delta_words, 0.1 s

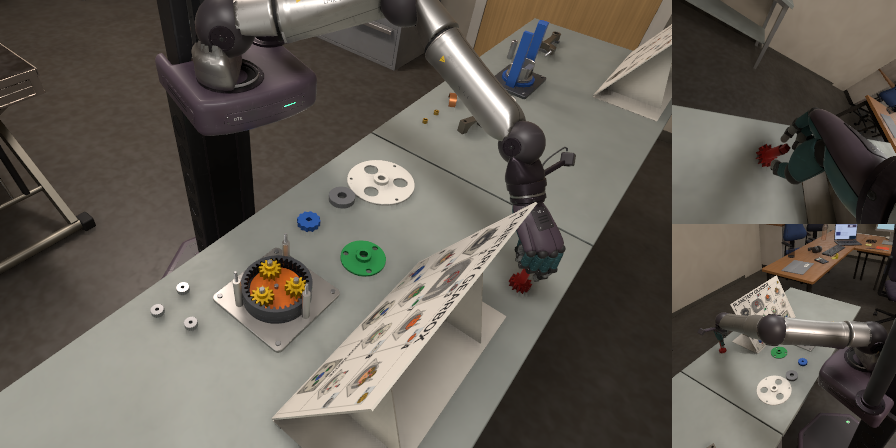R 409 677 580, 0 100 0, 40 0 -91, 18, tips 15 23 124, 15 70 125, 6 43 74, -10 40 66, -21 39 60. Base. Camera 1518, 5 71 70, 100 -7 0

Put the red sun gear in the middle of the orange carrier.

R down 2 close 1t500500500i500500500m500500500r500500500l500500500
